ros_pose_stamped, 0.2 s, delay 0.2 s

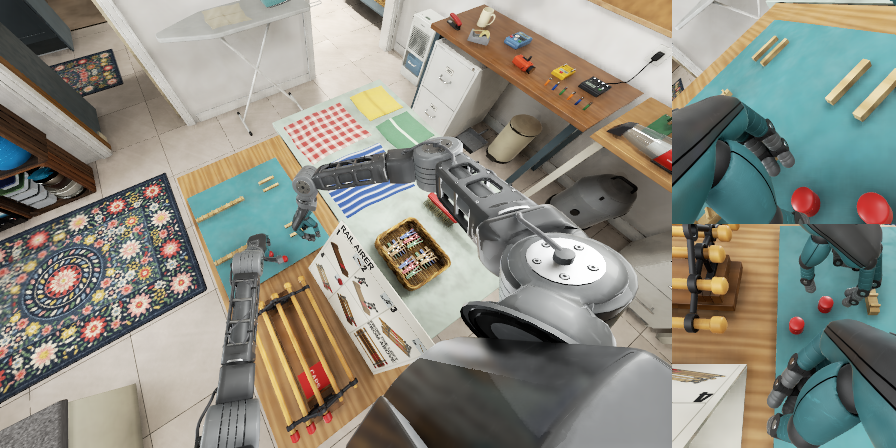R 458 -218 983, -57 -12 -81, 48 75 -45, 5, tips 15 37 124, 23 56 125, 6 57 125, -10 40 66. L 570 -68 920, 0 0 -100, -85 52 0, 42, tips 15 -18 125, 23 -75 126, 6 -76 125, -10 -40 66. Base. Camera 200 -45 1733, 28 -31 -91, -74 -67 0
right_pose: {position: {x: 0.4581, y: -0.2180, z: 0.9830}, orientation: {x: -0.313, y: -0.899, z: 0.160, w: 0.260}}
right_gripper: {position: 0.0049}
right_thumb: {thumb_x: 0.0148, thumb_y: 0.0368, thumb_z: 0.1242}
right_index: {index_x: 0.0233, index_y: 0.0564, index_z: 0.1253}
right_middle: {middle_x: 0.0064, middle_y: 0.0570, middle_z: 0.1254}
right_ring: {ring_x: -0.0099, ring_y: 0.0400, ring_z: 0.0662}
left_pose: {position: {x: 0.5700, y: -0.0682, z: 0.9202}, orientation: {x: 0.488, y: -0.873, z: -0.001, w: 0.001}}
left_gripper: {position: 0.0421}
left_thumb: {thumb_x: 0.0150, thumb_y: -0.0182, thumb_z: 0.1245}
left_index: {index_x: 0.0235, index_y: -0.0750, index_z: 0.1258}
left_middle: {middle_x: 0.0061, middle_y: -0.0756, middle_z: 0.1254}
left_ring: {ring_x: -0.0100, ring_y: -0.0402, ring_z: 0.0662}
base: {forward: 0.0000, left: 0.0000, turn_left: 0.000}

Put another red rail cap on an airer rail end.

right_pose: {position: {x: 0.4584, y: -0.2180, z: 0.9833}, orientation: {x: -0.313, y: -0.899, z: 0.160, w: 0.260}}
right_gripper: {position: 0.0053}
right_thumb: {thumb_x: 0.0149, thumb_y: 0.0368, thumb_z: 0.1243}
right_middle: {middle_x: 0.0063, middle_y: 0.0570, middle_z: 0.1249}
right_ring: {ring_x: -0.0099, ring_y: 0.0399, ring_z: 0.0667}
left_pose: {position: {x: 0.5704, y: -0.0680, z: 0.8887}, orientation: {x: 0.487, y: -0.873, z: 0.000, w: 0.000}}
left_gripper: {position: 0.0422}
left_thumb: {thumb_x: 0.0152, thumb_y: -0.0179, thumb_z: 0.1244}
left_middle: {middle_x: 0.0060, middle_y: -0.0757, middle_z: 0.1253}
left_ring: {ring_x: -0.0100, ring_y: -0.0404, ring_z: 0.0665}
